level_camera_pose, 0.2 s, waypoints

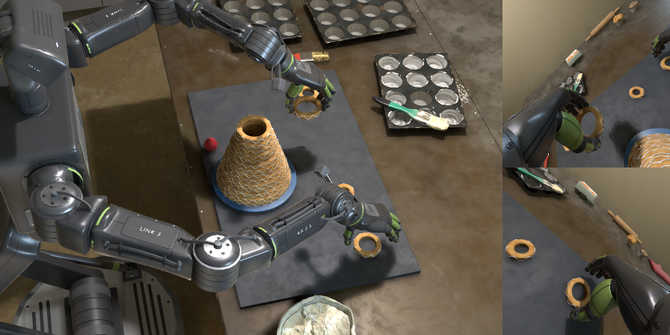R 266 1434 979, 2 100 1, 94 -2 33, 80, tips 15 -1 124, 21 94 126, 4 95 125, -13 95 122, -28 96 107. L 136 1303 1256, 3 100 0, -99 3 -14, 64, tips 15 -5 124, 21 -83 125, 4 -85 125, -13 -80 122, -28 -81 109. Base. Camera 2288, 0 77 63, 100 0 0
R566858495502600501594498533080t500500500i500500500m500500500r500500500l500500500 L534826564503600500401503486064t500500500i500500500m500500500r500500500l500500500 B500500500

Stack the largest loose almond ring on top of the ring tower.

Ri500501500 L526817559502600500401502487050t500491500i500505500m500504500
